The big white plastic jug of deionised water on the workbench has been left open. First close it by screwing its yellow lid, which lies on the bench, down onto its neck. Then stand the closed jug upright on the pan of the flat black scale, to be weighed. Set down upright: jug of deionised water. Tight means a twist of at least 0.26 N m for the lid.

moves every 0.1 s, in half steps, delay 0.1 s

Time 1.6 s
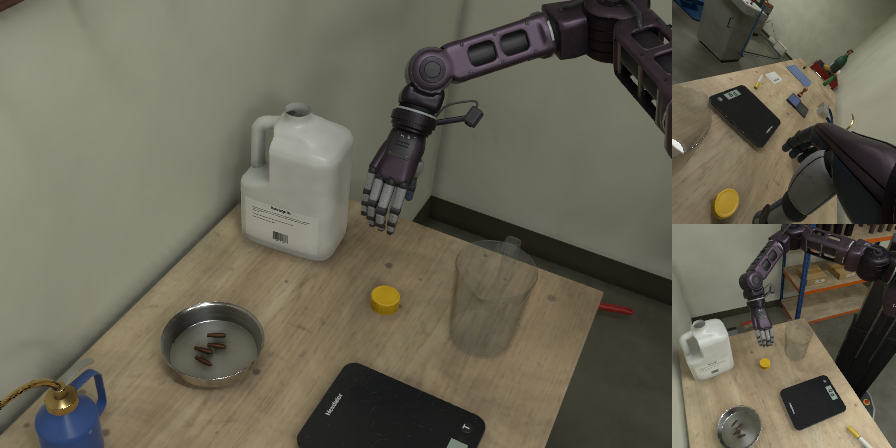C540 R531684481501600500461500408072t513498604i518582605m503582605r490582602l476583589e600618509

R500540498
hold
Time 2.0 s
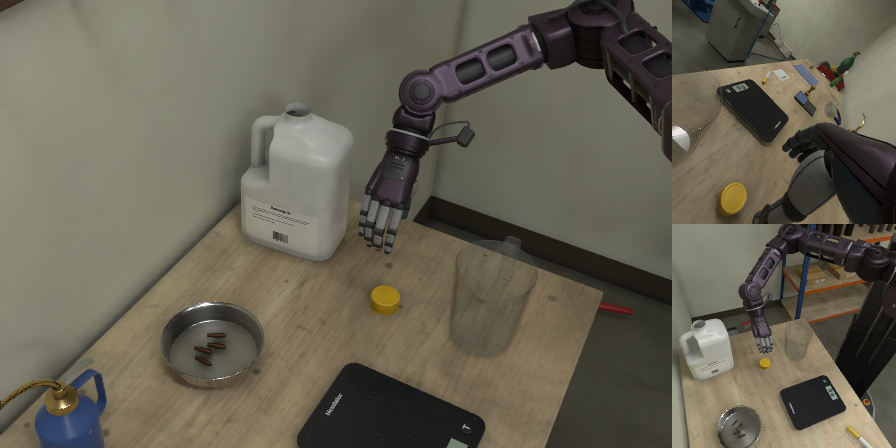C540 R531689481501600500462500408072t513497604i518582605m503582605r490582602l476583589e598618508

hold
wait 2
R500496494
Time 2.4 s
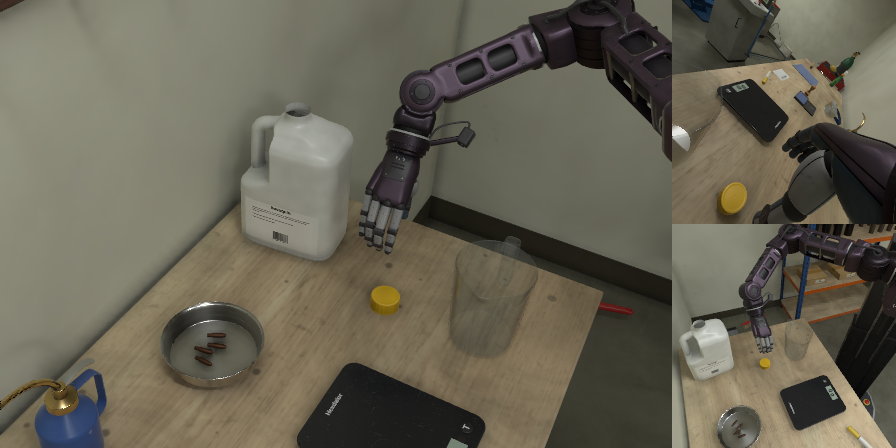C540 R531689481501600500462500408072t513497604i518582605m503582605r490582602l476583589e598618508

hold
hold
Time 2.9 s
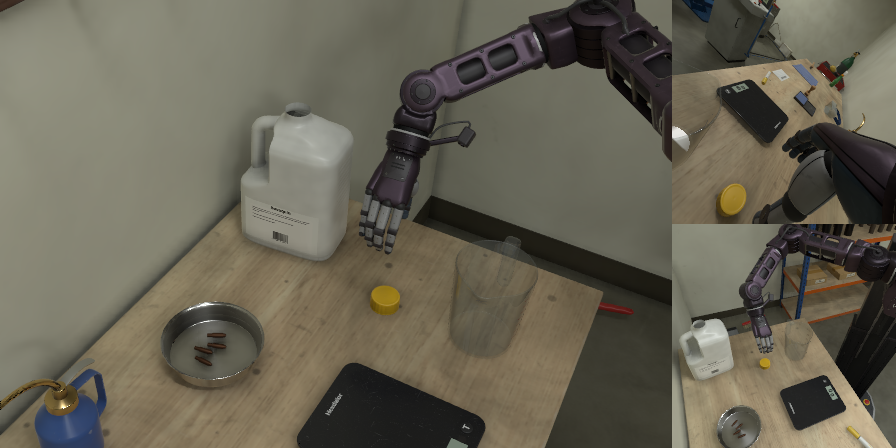C540 R531689481501600500462500408072t513497604i518582605m503582605r490582602l476583589e598618508

R500526498e500530500
R498536498e500542500
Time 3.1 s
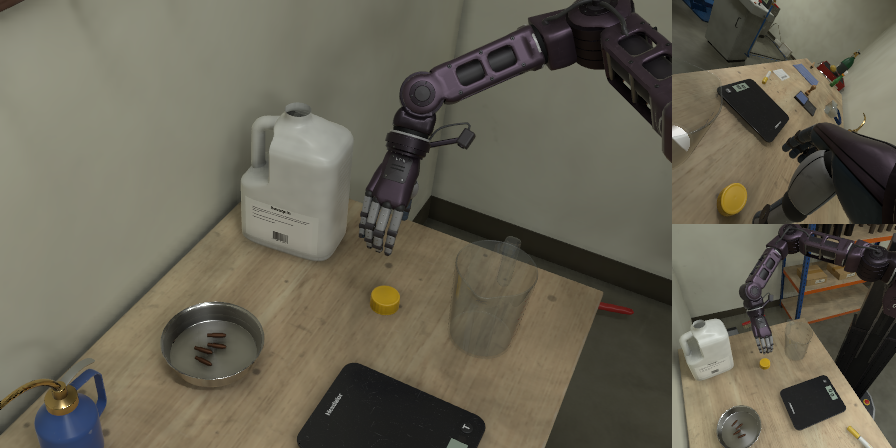C540 R531691481501600500462500408072t513497604i518582605m503582605r490582602l476583589e598622508

R498548498e498548500
R500558498e496550500
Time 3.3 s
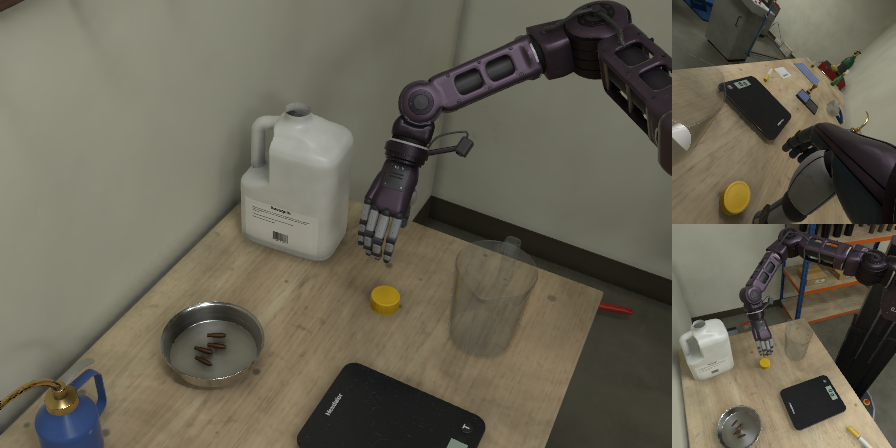C540 R531696481501600500462500408072t513497604i518582605m503582605r490582602l476583589e598627508

R500552496e496546500
R500544496e498542500
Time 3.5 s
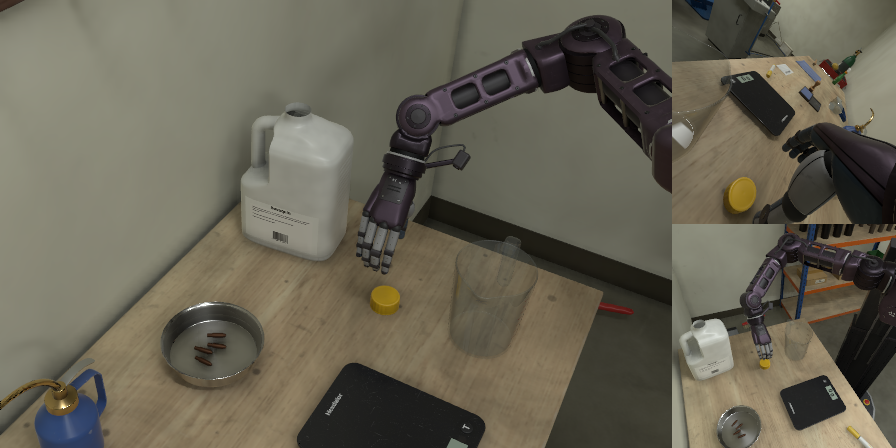C540 R531702481501600500462500408072t513497604i518582605m503582605r490582602l476583589e597632508

R500538496e500540500
R502538498e500540500
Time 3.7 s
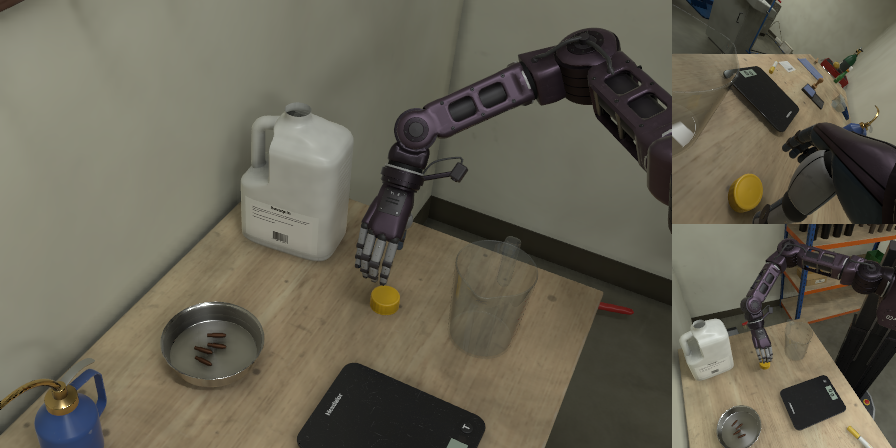C540 R531707481501600500462500408072t513497604i518582605m503582605r490582602l476583589e597636508

R502538498e500540500
R500538498e500540500
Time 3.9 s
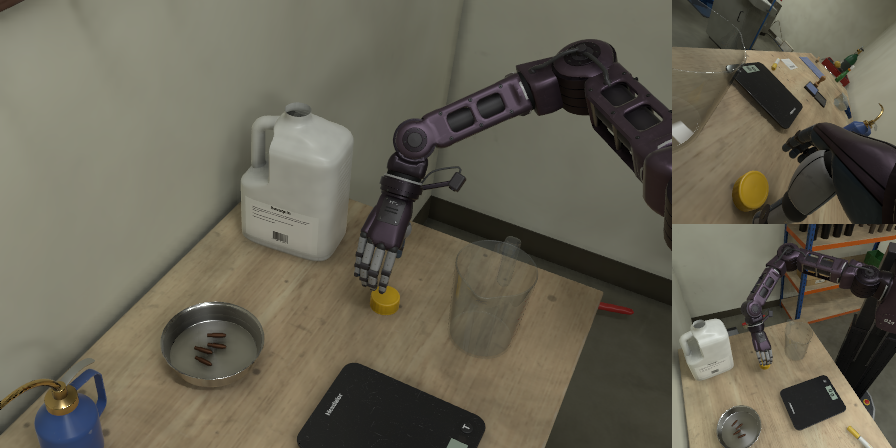C540 R531711481501600500462500408072t513497604i518582605m503582605r490582602l476583589e597640508

R500538498e500540500
R500538498e500540500
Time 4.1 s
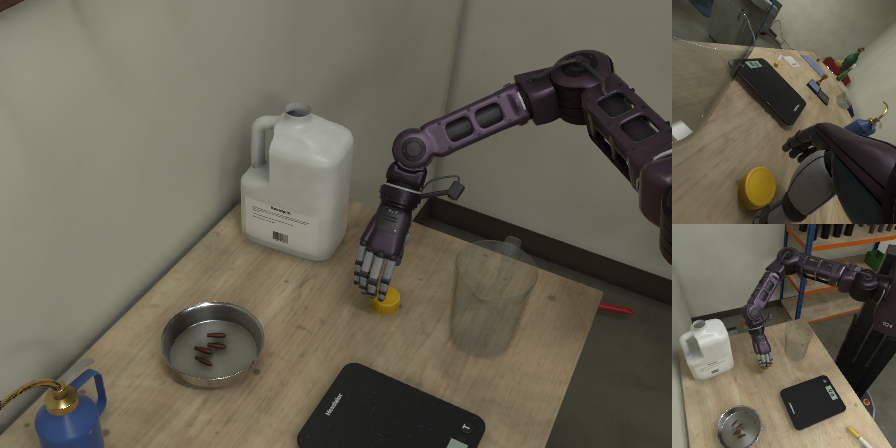C540 R531715481501600500462500408072t513497604i518582605m503582605r490582602l476583589e597645508

R500538498e500540500
R500536498e500540500
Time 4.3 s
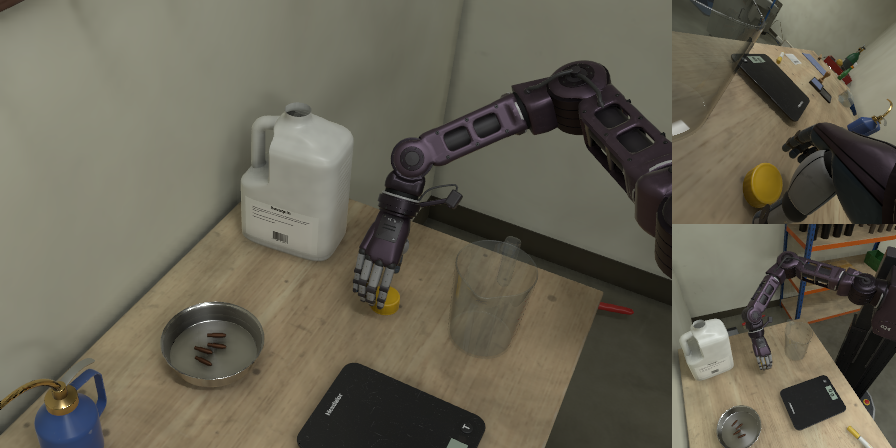C540 R531720481501600500462500408072t513497604i518582605m503582605r490582602l476583589e597649508

R500528498e504536500
R500516496e504528500
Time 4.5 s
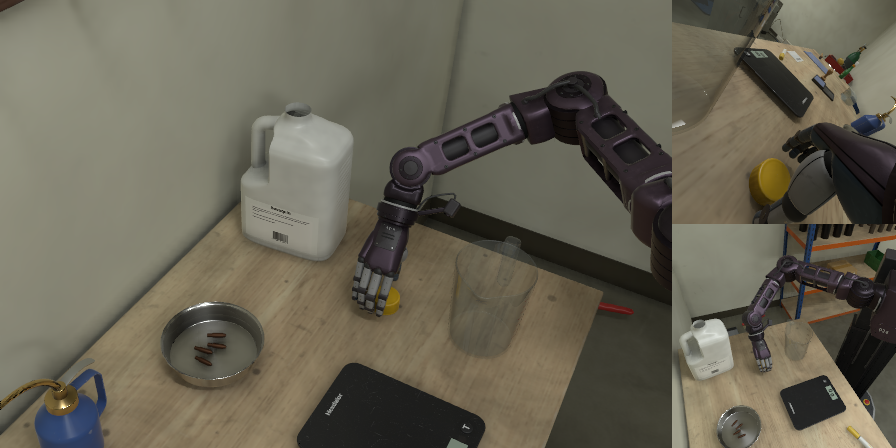C540 R531724481501600500462500408072t513497604i518582605m503582605r490582602l476583589e598653508

hold
hold
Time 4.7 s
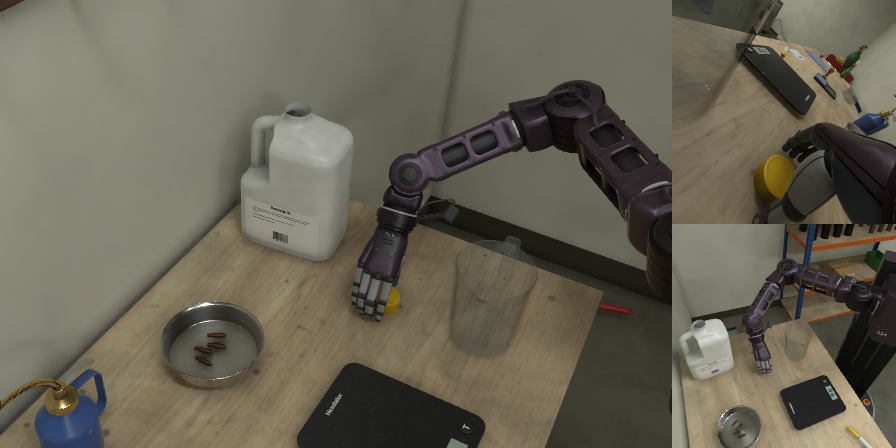C540 R531725480501600500462500408072t513497604i518582605m503582605r490582602l476583589e598655508

hold
hold
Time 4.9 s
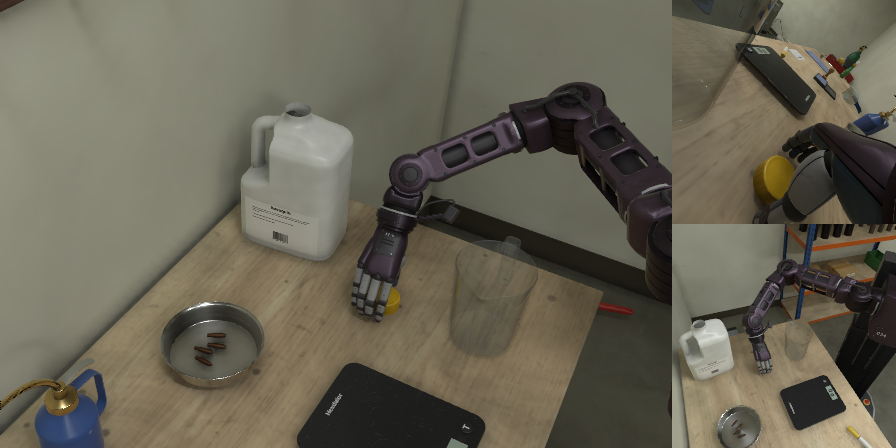C540 R531725480501600500462500408072t513497604i518582605m503582605r490582602l476583589e598655508

hold
R504500498t500505500i500495500m500495500r500495500l501497501
R508500496
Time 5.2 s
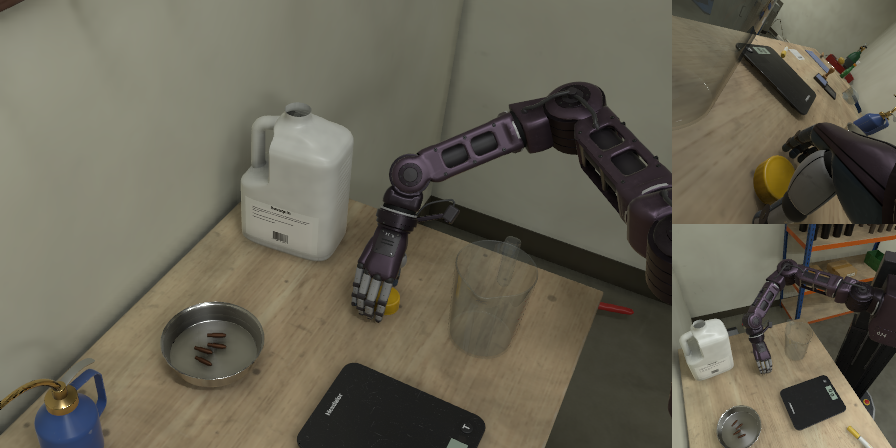C540 R531725480501600500462500408071t513498604i518582605m503582605r490582602l476583589e598655508

Rt500505500i500495500m500495500r500495500
Rt500505500i500495500m500495500r500495500l500494502
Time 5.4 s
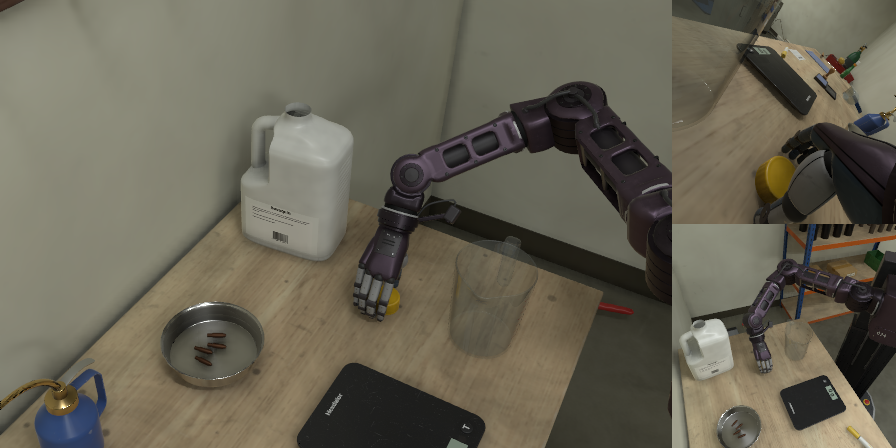C540 R532725480501600500462500408063t513502605i518578605m503578605r490578602l477580590e599654509

Rt500505500i500495500m500495500r500495500l500489502
Rt500505500i500495500m500495500r500495500
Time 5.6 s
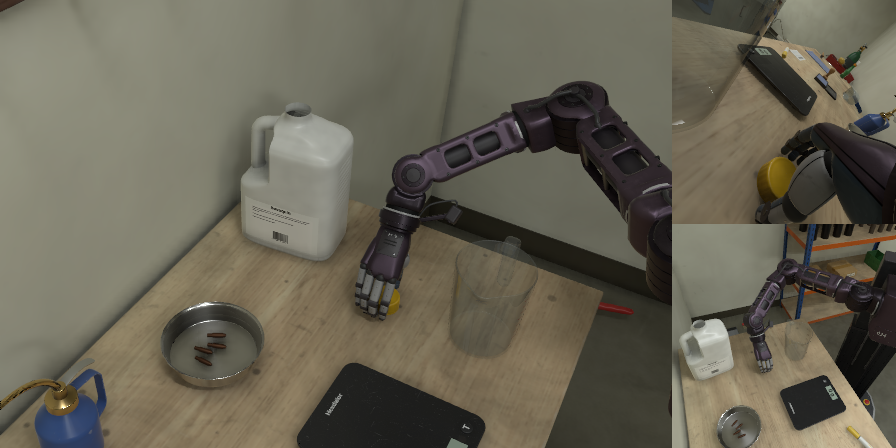C540 R532725480501600500462500408058t513504605i518575605m503575605r490575602l477577591e599654509

Rt500504500i500495500m500495500r500495500l500493500
Rt500504500i500495500m500495500r500495500l500495500
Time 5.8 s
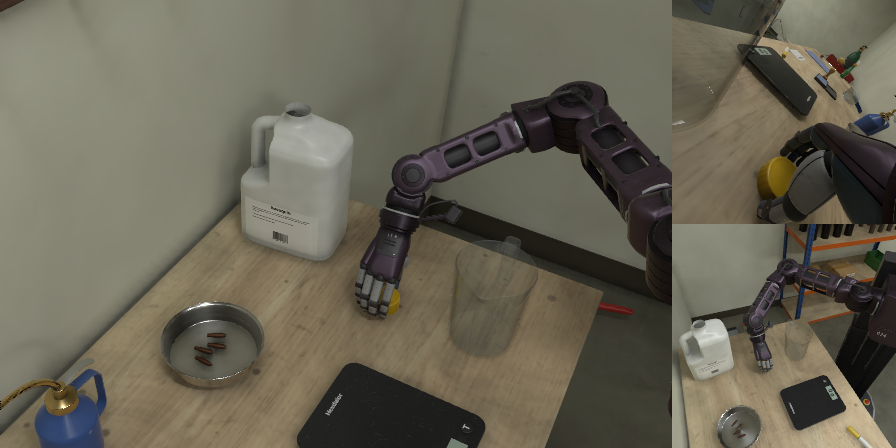C540 R532725480501600500462500408052t513507605i518572605m503572605r490572602l477569592e599654509

Rt500504500i500495500m500495500r500495500l500494500
Rt500504500i500495500m500495500r500495500l500494500
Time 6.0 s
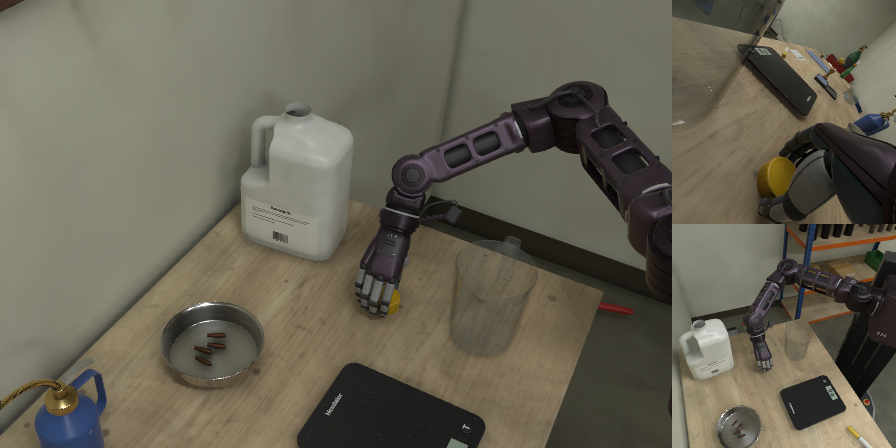C540 R532725480501600500462500408047t513509605i518569605m504569605r490569602l477566591e599654509

Rt500504500i500495500m500495500r500495500l500494500
R502500498t500499500i500495500m499500500r500495500l500495500
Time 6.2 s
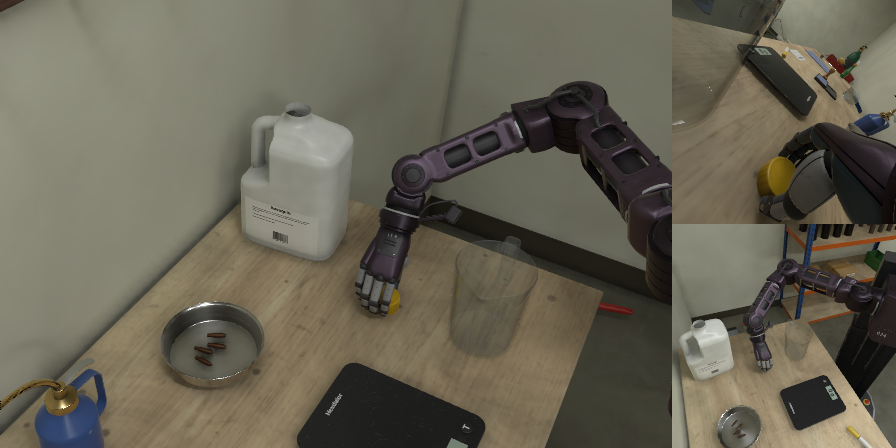C540 R532725480501600500462500408043t513510605i518566605m503567605r490566602l477562591e599654509

Rt500501500i500499500m500499500r500495500l500501500
Rt500510499i500497499m500498499l500502500
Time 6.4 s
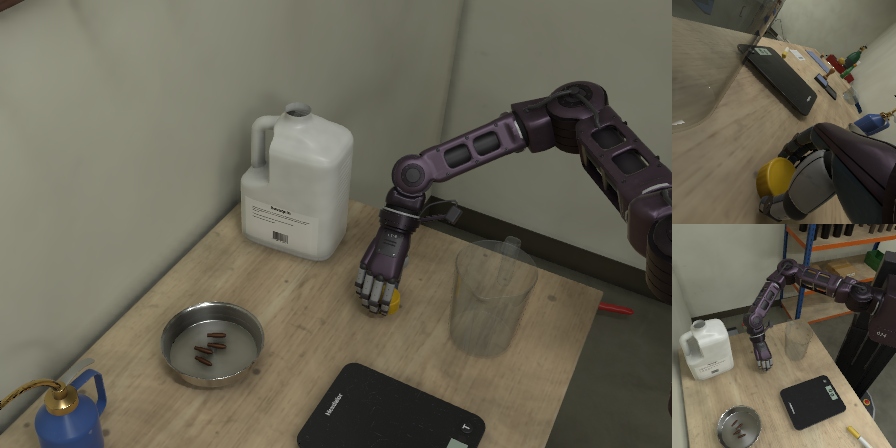C540 R532725480501600500462500408043t513509605i518564605m503566605r490563602l477559592e599654509

Rt501519497i500493499m500495499
Rt501523496i500490499m500494499
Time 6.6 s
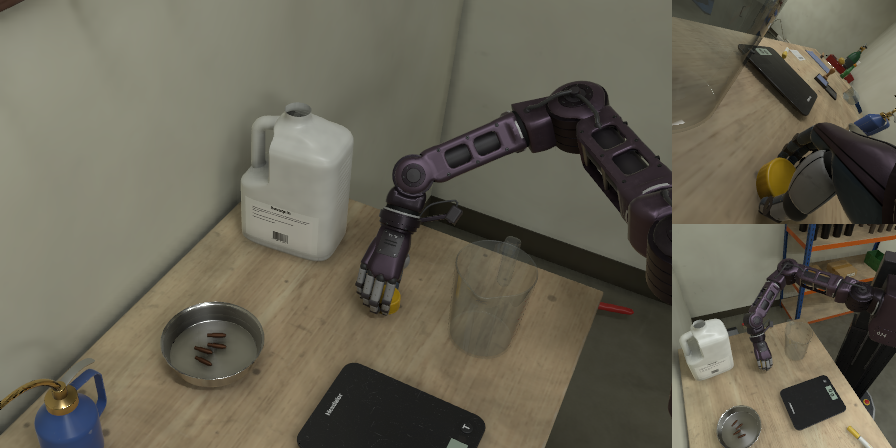C540 R532725480501600500462500408042t513511605i518565605m503566605r490561602l477562592e599654509

Rt501521496i500490498
R500496496t501522496i499487498m501491498r500496499l500498500
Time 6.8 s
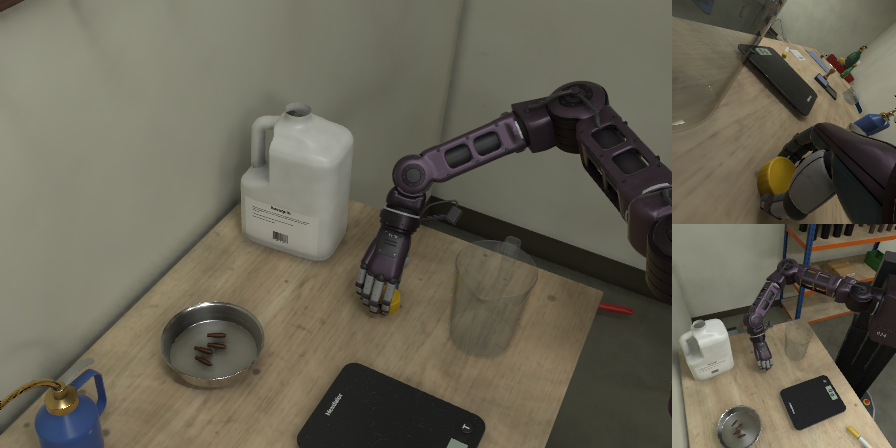C540 R532725480501600500462500408040t513513604i518565605m503566605r490561602l477562592e599654509

R500476498t501521496
R500448498
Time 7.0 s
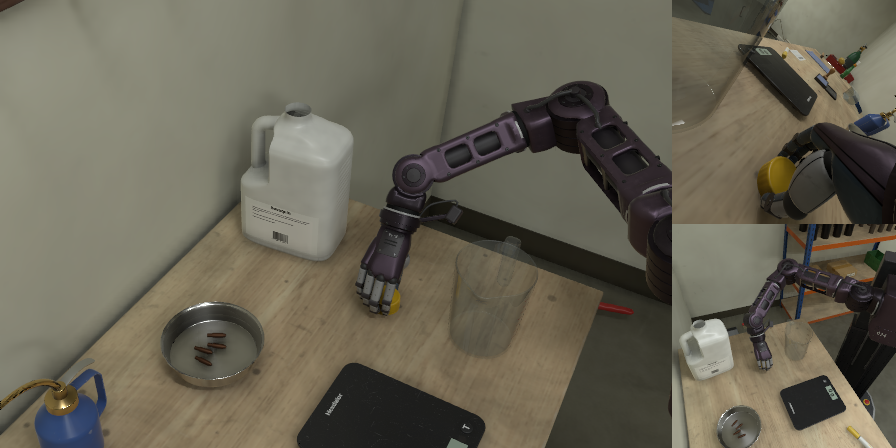C540 R532724480501600500462500408040t513513604i518564605m503566605r489560602l477561592e600654509

R498422498500506500500
R496404500500516500500
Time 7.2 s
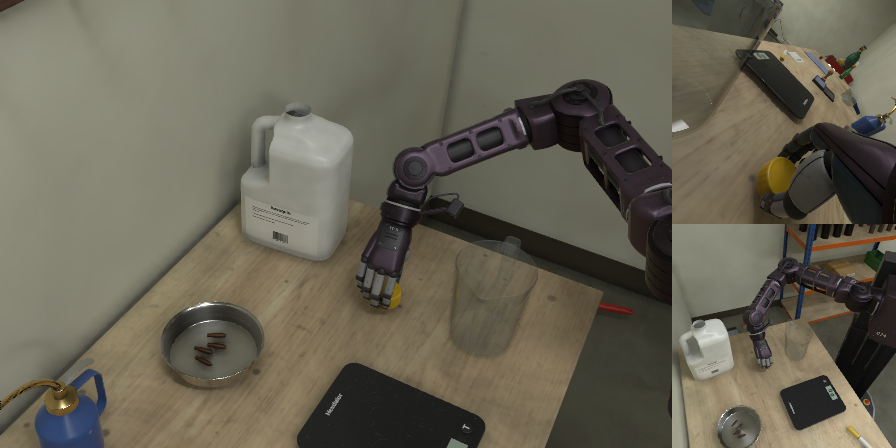C540 R532717480501600500461500408040t513512605i517564605m503566605r489560602l477560592e602653509

R496394500500524500500
R498392500500532500500
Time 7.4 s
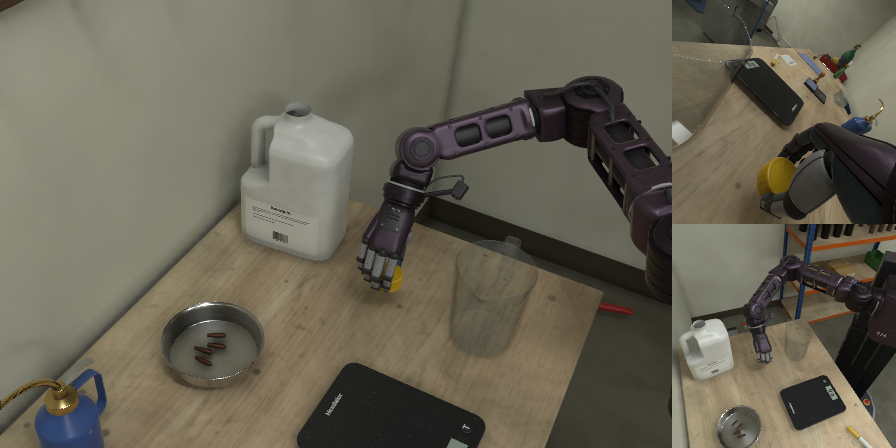C540 R532706480500600500454500411040t513512605i517564605m503566605r489560602l477560592e606651510

R496392504500536500500
R494390506500536500500
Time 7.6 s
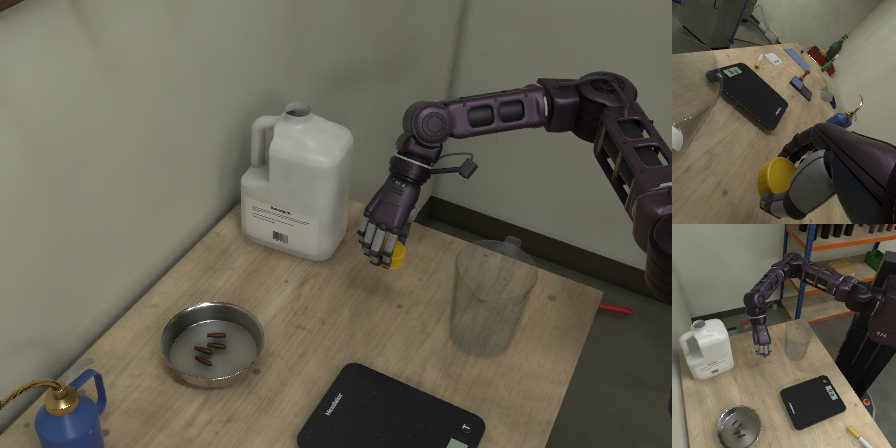C540 R531695481500600500444501417040t513512605i517564605m503566605r489560602l477560592e609649510

R494388506498534500500
R492388506498536500500e498480498
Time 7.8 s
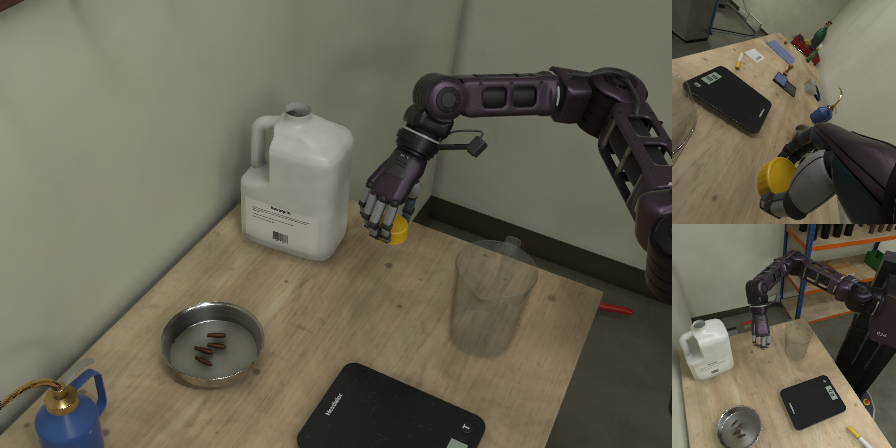C540 R531682482500600500433500426040t514512605i517564605m503566605r489560602l477560592e609648510

R485392511500536500500e488464493
R479396519500534500500e478456491
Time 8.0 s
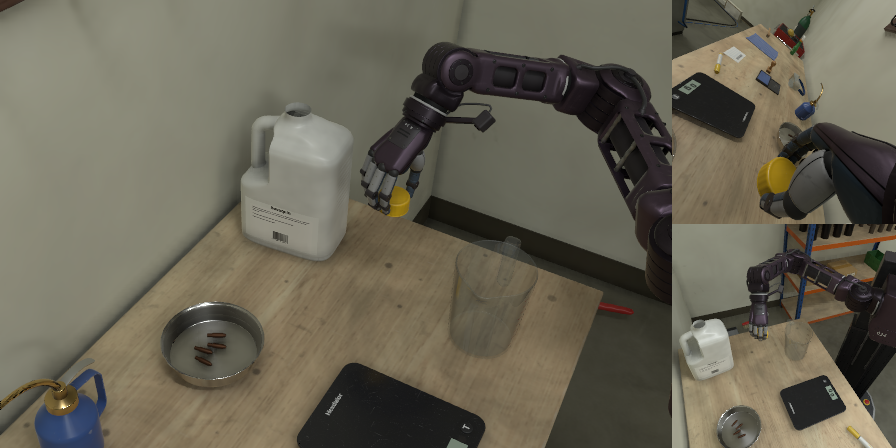C540 R530670483500600500424500435040t514512605i517564605m503566605r489560602l477560592e609644509

R464404532500534500500t500522495e467456488
R451416547500536500500e459448484
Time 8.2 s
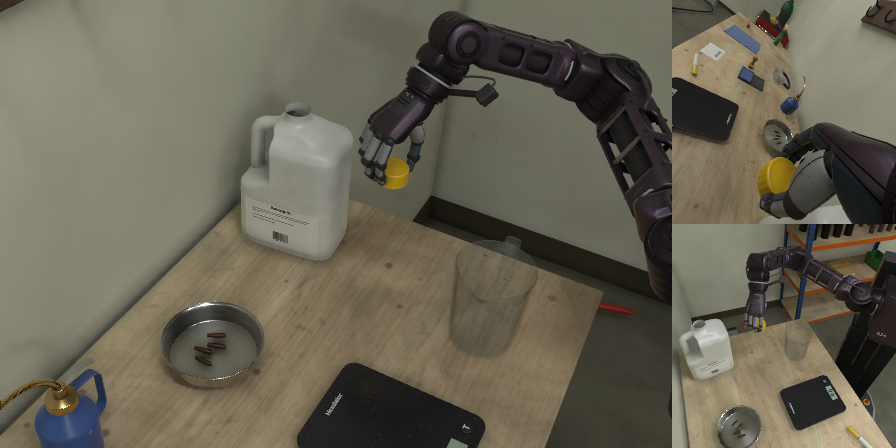C540 R527659486500600500416500446040t514512605i517564605m503566605r489560602l477560592e605639508

R439442559500536500500e459440476
R430462568500536500500e460428468
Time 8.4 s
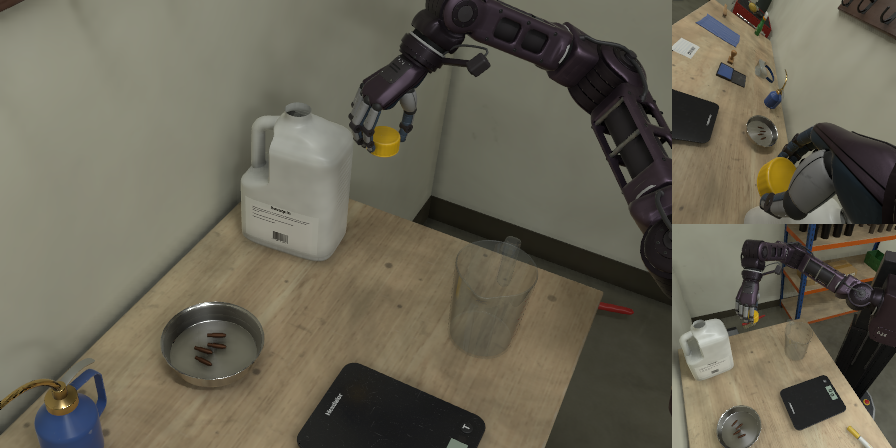C540 R522651492501600499409501458040t513512605i517564605m503566605r489560602l477560592e601633505

R424480574502534502500e450430459
R422490578502534502500e434450458
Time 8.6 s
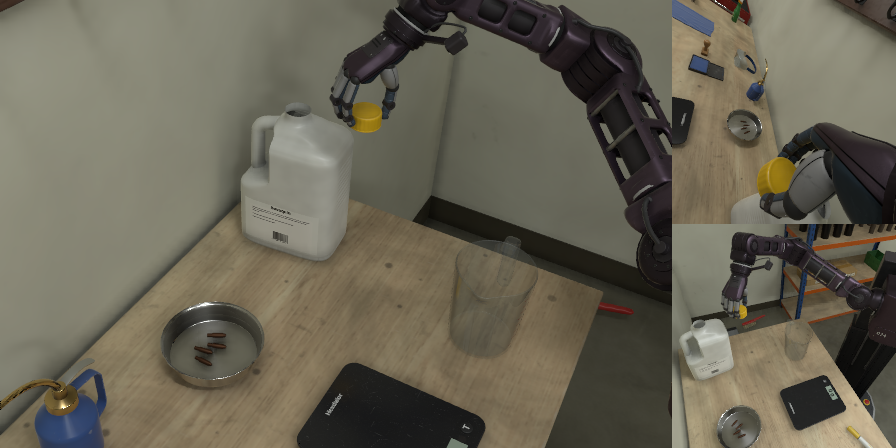C540 R514648500502600499405501470040t513512604i517564605m503566605r489560602l477560592e595624501

R424496576502534502500e420476458
R430500572504532502500e412492453
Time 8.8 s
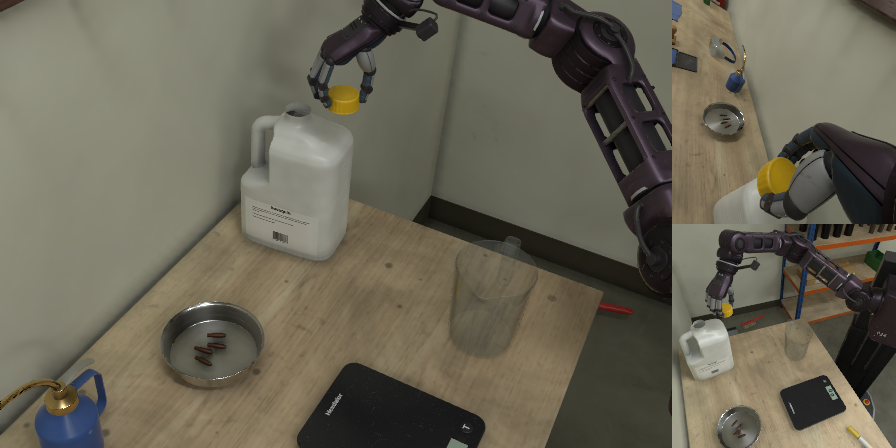C540 R506647508502600498402502482040t514512604i517564605m503566605r489560602l477560592e587621496

R443500559504526504500e411506451
R455498546504520504500e409520449
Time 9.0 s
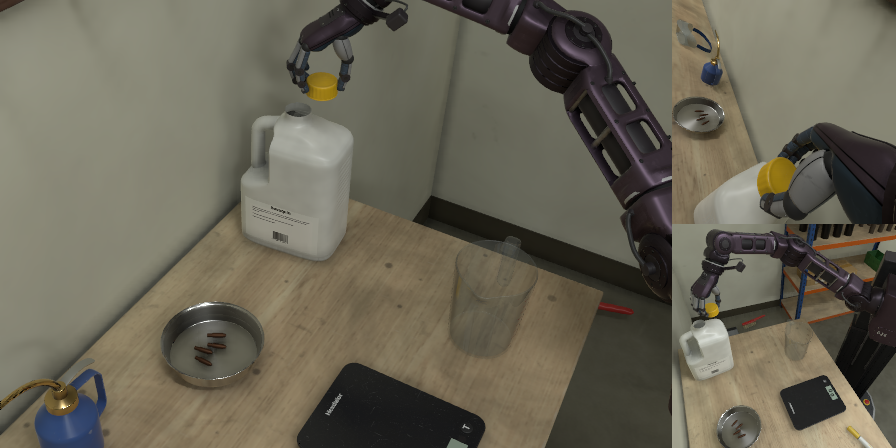C540 R498648515502600499400502493040t514512604i517564605m503566605r489560602l477560592e577621491

R474498527504512502500t499522495r501498500e434522462
hold
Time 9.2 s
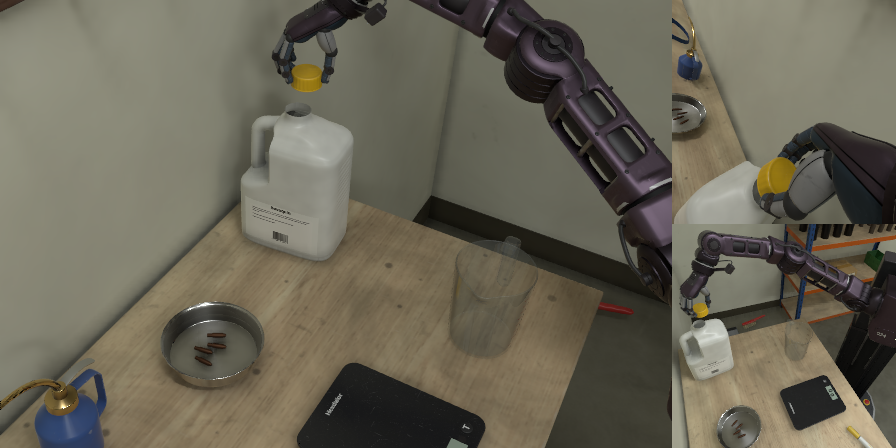C540 R494647520501600499400501500040t513512604i517564605m503566605r489560602l477560592e569624486

R502498500502502502500
hold
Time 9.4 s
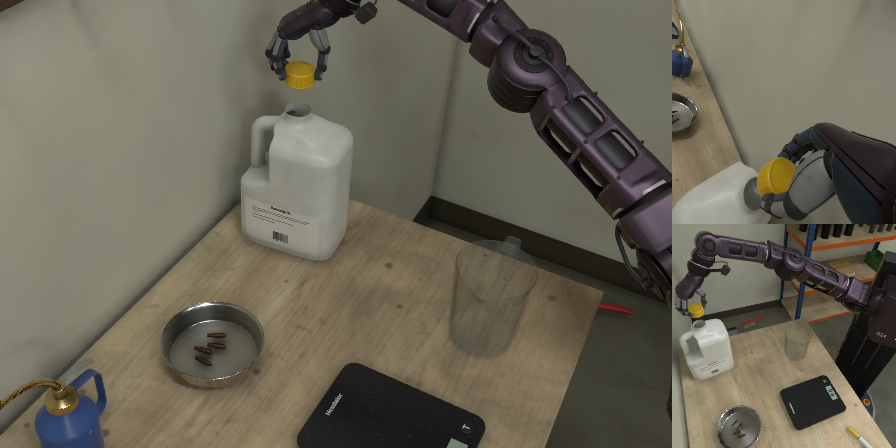C540 R493648520501600500400501501040t513512604i517564605m503566605r490560602l477560592e569624486

hold
hold
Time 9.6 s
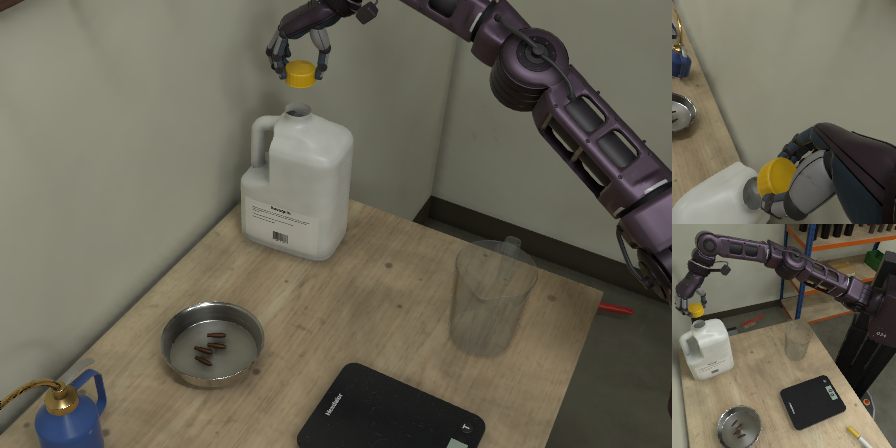C540 R494647520500600500400500501040t513512604i517564605m503566605r490560602l477560592e569624486

hold
R504498496
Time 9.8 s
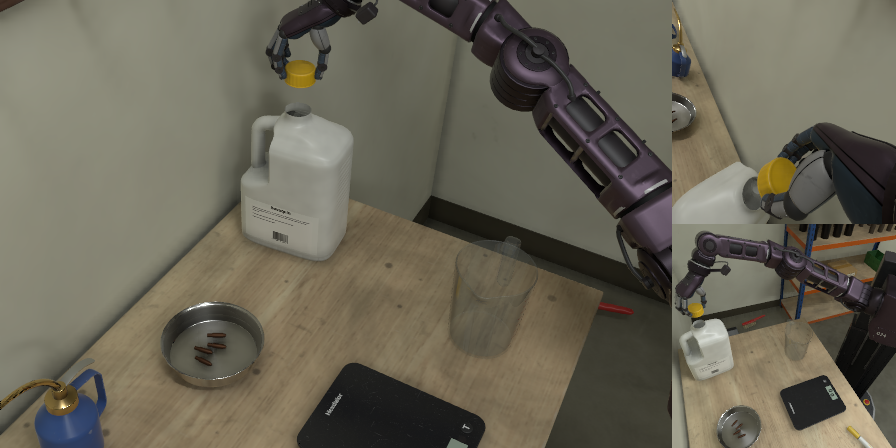C540 R493647520500600500400500501040t513512604i517564605m503566605r490560602l477560592e569624486

R506498496
R506500496
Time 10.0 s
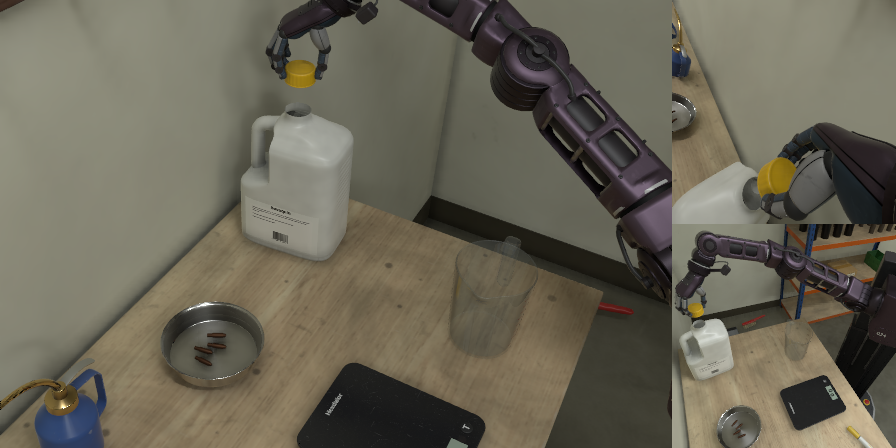C540 R494647520500600500400500501040t513512604i517564605m503566605r490560602l477560592e570623487

hold
hold
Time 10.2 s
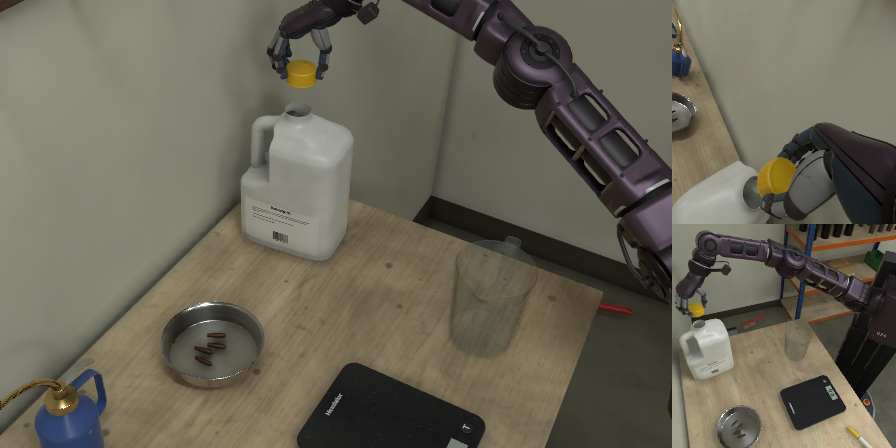C540 R494647520500600500400500501040t513512604i517564605m503566605r490560602l477560592e571623487

hold
R500520500
R498542504500498500500
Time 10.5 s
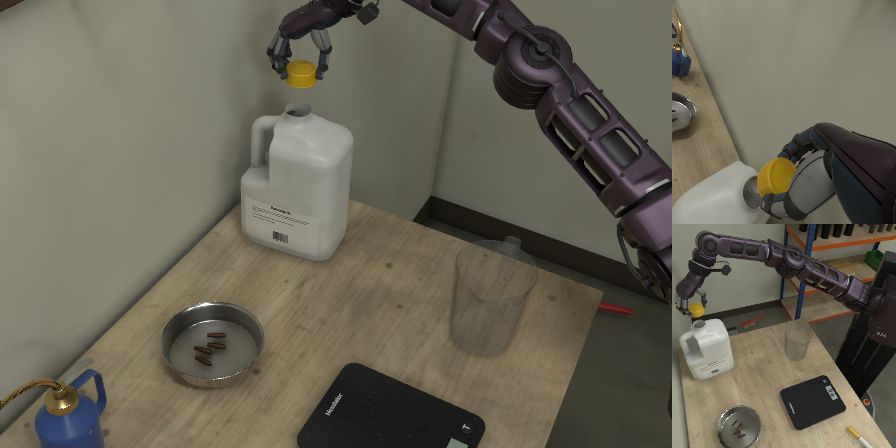C540 R494648520500600500400500501040t513512604i517564605m503566605r490560602l477560592e571624488

R500544504500486500500
R502536498500476500500
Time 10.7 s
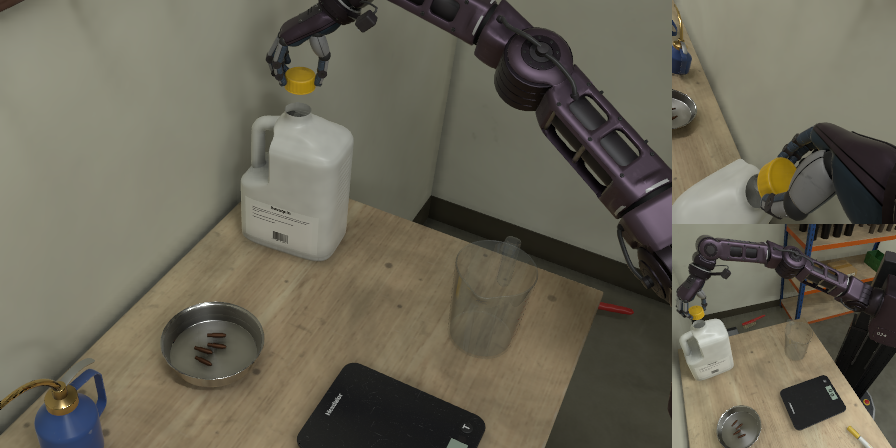C540 R493653521500600500400500499040t513512604i517564605m503566605r490560602l477560592e571627489

R502530496500470500500
R502528494500470500500e442546469
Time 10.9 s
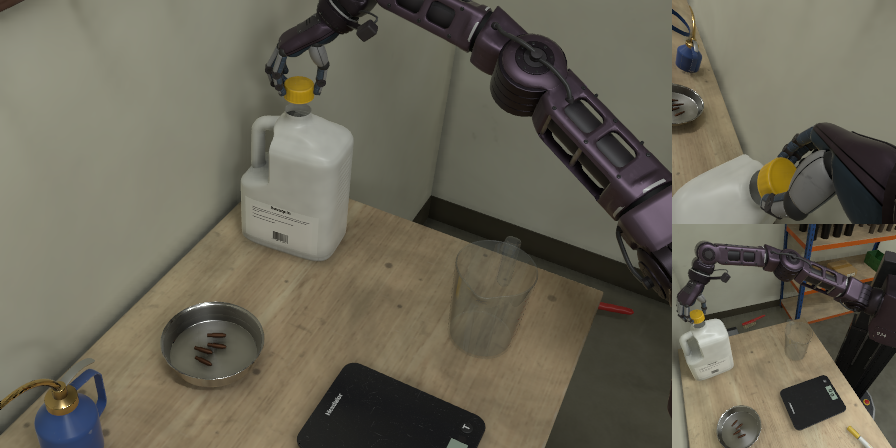C540 R493657521500600500401500489040t513512604i517564605m503566605r490560602l477560592e567630488

R504528494500482500500e469532486
R504530496e513510517
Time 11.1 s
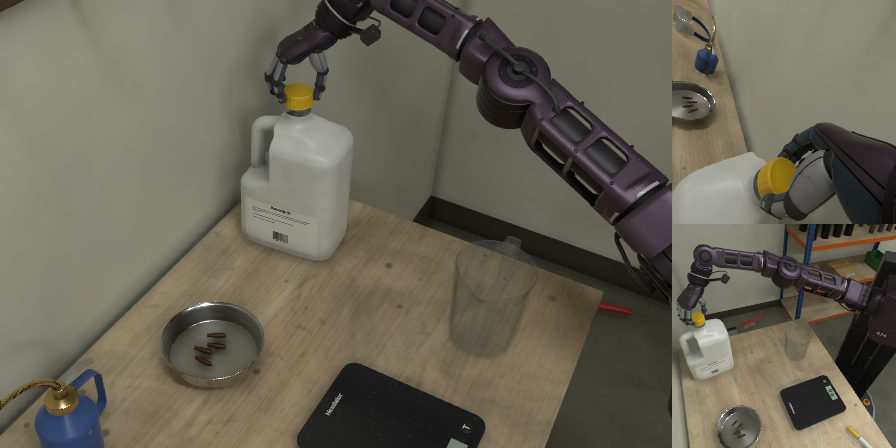C540 R493659521500600500402500479040t512512604i517564605m503566605r490560602l477560592e563634486

R506516498e523498521
R504504498e509500511
